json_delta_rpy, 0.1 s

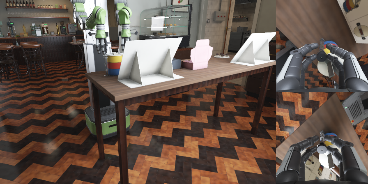R 567 -182 995, 0 -1 -100, -81 59 -1, 13, tips 18 -15 145, 18 14 145, -18 20 147, -18 -21 147. L 585 1 994, -1 0 -100, 80 -60 0, 19, tips 18 17 146, 18 -17 146, -18 -21 148, -18 21 148. Base. Camera 1823 -597 1160, -82 46 -34, 49 87 -2

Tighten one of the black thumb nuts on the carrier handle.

{"right": {"position": {"x": -1.5, "y": 0.2, "z": 0.3}, "rotation": {"roll": -0.2, "pitch": 0.1, "yaw": -4.0}, "grip": 0.22, "thumb": {"thumb_x": 0.0, "thumb_y": -6.1, "thumb_z": 0.2}, "index": {"index_x": 0.0, "index_y": 5.7, "index_z": 0.6}, "middle": {"middle_x": 0.0, "middle_y": 6.6, "middle_z": 0.6}, "ring": {"ring_x": 0.0, "ring_y": -5.9, "ring_z": -0.2}}, "left": {"position": {"x": 0.5, "y": -0.8, "z": -0.1}, "rotation": {"roll": -0.1, "pitch": 0.0, "yaw": -4.0}, "grip": 0.23, "thumb": {"thumb_x": 0.0, "thumb_y": 6.7, "thumb_z": -0.1}, "index": {"index_x": 0.0, "index_y": -6.5, "index_z": -0.1}, "middle": {"middle_x": 0.0, "middle_y": -5.8, "middle_z": -0.9}, "ring": {"ring_x": 0.0, "ring_y": 4.9, "ring_z": -1.4}}}
